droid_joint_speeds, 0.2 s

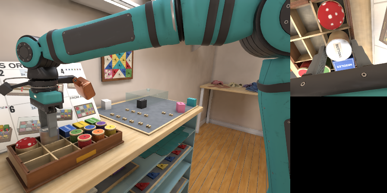R joints -2 10 91 0 78 114, 760 23 923, 0 0 -100, 93 -37 0, 50. Camera 365 355 1136, 27 -94 -22, -96 -28 4

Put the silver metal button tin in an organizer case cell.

[0.00, 0.00, 0.03, 0.00, -0.04, 0.00, 0.60]
